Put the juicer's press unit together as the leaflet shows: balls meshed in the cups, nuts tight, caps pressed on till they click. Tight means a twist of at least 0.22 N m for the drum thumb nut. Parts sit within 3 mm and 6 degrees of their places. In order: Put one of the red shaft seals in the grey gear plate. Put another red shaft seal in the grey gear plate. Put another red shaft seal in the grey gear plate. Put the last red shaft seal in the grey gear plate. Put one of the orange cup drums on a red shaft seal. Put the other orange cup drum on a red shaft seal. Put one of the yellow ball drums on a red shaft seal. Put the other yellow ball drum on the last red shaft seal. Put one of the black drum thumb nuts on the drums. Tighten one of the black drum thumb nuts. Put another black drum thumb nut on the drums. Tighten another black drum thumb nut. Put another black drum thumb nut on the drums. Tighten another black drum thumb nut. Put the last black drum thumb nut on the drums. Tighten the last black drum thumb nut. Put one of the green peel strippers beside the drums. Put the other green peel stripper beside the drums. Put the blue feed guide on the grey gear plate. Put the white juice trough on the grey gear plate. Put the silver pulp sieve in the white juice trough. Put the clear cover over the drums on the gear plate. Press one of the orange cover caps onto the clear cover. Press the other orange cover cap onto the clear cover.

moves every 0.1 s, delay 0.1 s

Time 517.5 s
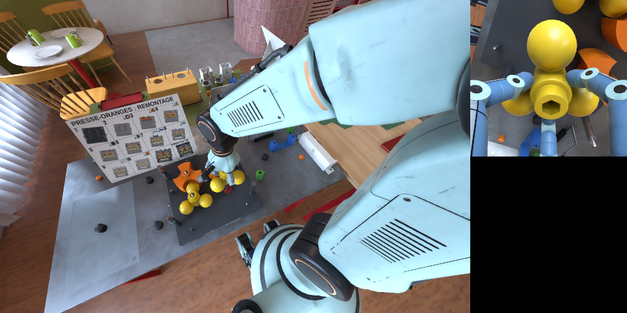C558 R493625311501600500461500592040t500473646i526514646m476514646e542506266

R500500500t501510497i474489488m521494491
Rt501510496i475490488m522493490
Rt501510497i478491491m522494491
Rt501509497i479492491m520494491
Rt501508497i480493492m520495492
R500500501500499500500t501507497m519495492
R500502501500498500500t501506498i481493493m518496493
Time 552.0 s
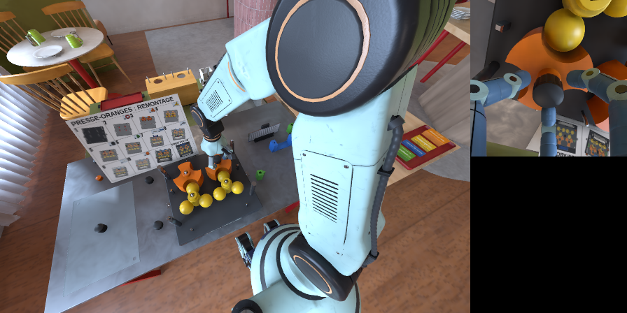C558 R483639334500600500407500463044t500470646i526515646m474515646e524516288

R500500500500448500500
R500500500500449500500
R500500500500449500500
R500500500500451500500
R500500500500455500500
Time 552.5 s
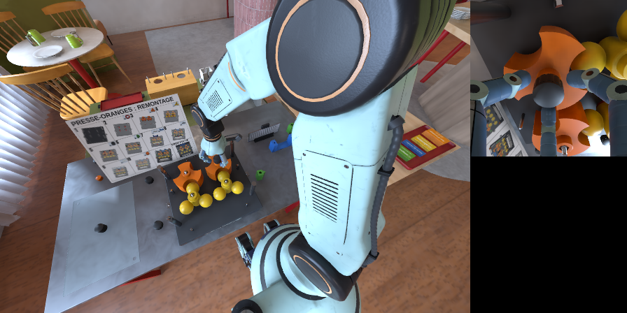C558 R483639334500600500477500403044t500470646i526515646m474515646e524516288

R500500500500461500500
R500500500500471500500
R501500500500480500500
R501500500500490500500
R500500500
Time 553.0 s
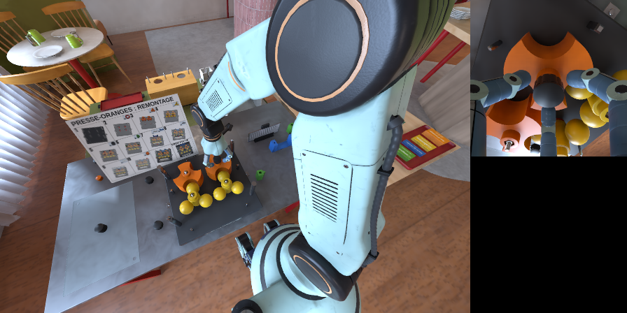C558 R483639334500600500541500409044t500470646i526515646m474515646e524516288

hold
Rt500505500i497498500m504498500
hold
Rt500505500i497498500
Rt500504500i497498500m504498500
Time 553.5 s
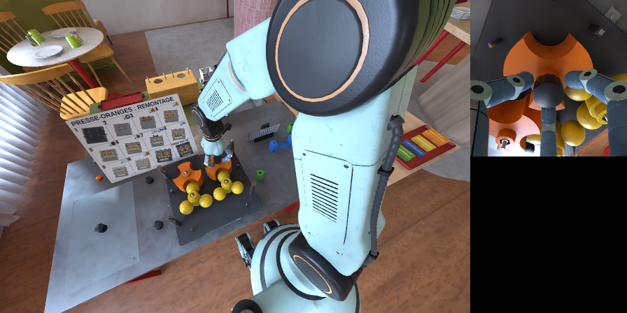C558 R483639334500600500543500410038t500474646i524514646m477513646e524516288

Ri497498500
Rt500501500i499500500m501500500
Rt500507497i492496497m508496497
Rt500511495i488493494m512493494
Rt500507497i493496497m508495496
Rt500508497i492495497m508494496
Rt500509497i490494496m511493495
Rt500510496i488493495m512492494
Ri489494495m511493494
Ri490495495m510493495
Rt500509496
R500500500500502500500i491495496m509494496
